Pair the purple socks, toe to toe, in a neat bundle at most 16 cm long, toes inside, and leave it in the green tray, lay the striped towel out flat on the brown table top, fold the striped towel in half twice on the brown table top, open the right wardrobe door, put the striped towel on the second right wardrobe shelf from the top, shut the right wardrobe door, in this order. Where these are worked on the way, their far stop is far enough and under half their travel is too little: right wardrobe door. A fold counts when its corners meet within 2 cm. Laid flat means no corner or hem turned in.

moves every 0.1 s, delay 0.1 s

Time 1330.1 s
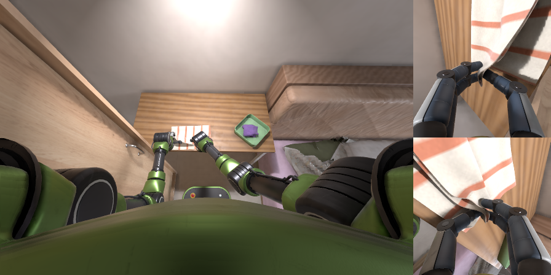C566 R494746350523577560526436572000t500494641i512507644m488506644e532650268 L436733352500571571499571429000t500505641i512493644m488493644e440655242 E500566

hold
R500501499
R500501499
R500502499
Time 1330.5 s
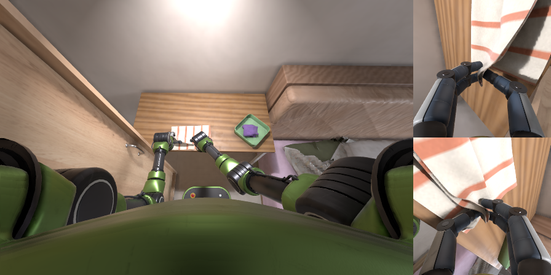C566 R494746350523577560526436572000t500494641i512507644m488506644e531649269 L436733352500571571499571429000t500505641i512493644m488493644e440655242 E500566

R500502499
hold
hold
hold
hold
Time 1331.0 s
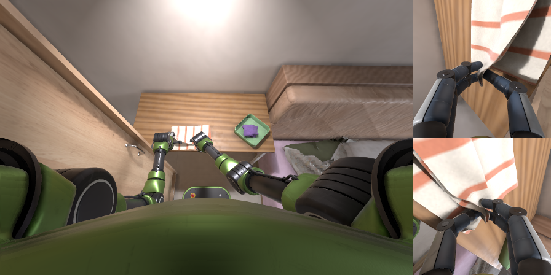C566 R494747350522577560526436572000t500494641i512507644m488506644e531649269 L436733352500571571499571429000t500505641i512493644m488493644e440655242 E500566

hold
hold
hold
hold
hold
hold
Lm500513494
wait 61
R502499499500497500500
R503499499500494501500 L502500499500500501500
R503500499500492501500
R503500500501491501500 L503501499
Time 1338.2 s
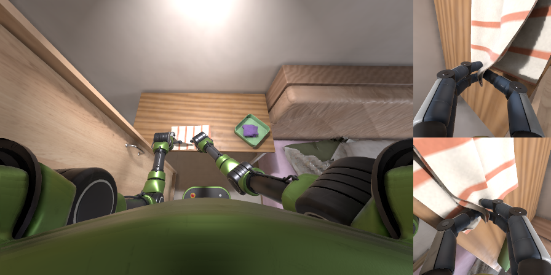C566 R494747349520577561524436573000t500494641i512507644m488506644e532650269 L436733352500571571499571429000t500505641i512493644m488493644e440655242 E500566

R504500500501491500500
R504500499501491500500 L502501500
R504500499500491500500 L502501500
R503500498500491500500 L503502499
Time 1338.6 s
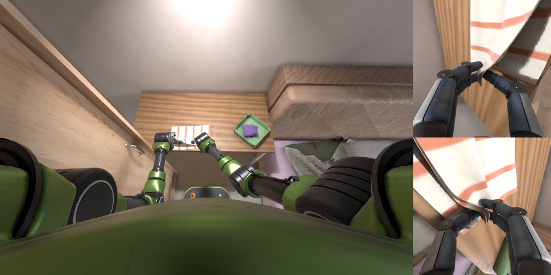C566 R495747350514577563517436575000t500494641i512507644m488506644e534650267 L437733352500571571499571429000t500505641i512493644m488493644e440655242 E500566

R503499499500491500500
R504498498500491500500 L503502498
R505498499500491500500
R505498499500491500500 L502502499
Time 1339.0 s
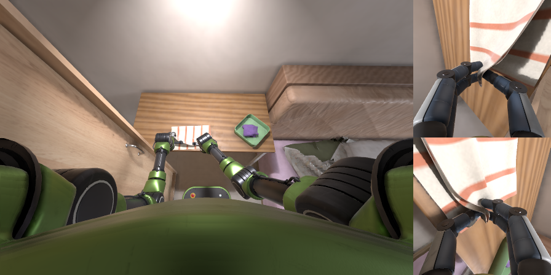C566 R495747349507577564510436576000t500494641i512507644m488506644e536651265 L437734352500571571499571429000t500505641i512493644m488493644e440655243 E500566

R504499499500491500500 L502502499
R504499498500491500500
R503499498500491500500 L503501499
R503499498500491500500
